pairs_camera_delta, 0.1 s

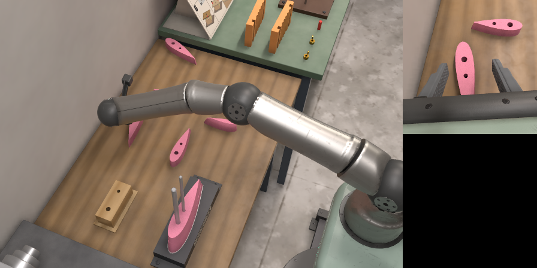R -201 -86 1460, 15 -13 98, 98 15 -13, 66. Base. Camera 1985, -2 -58 -81

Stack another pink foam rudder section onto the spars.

position x=-8 y=+7 z=+13 rotation rx=+0.8 ry=-0.6 rz=-1.0
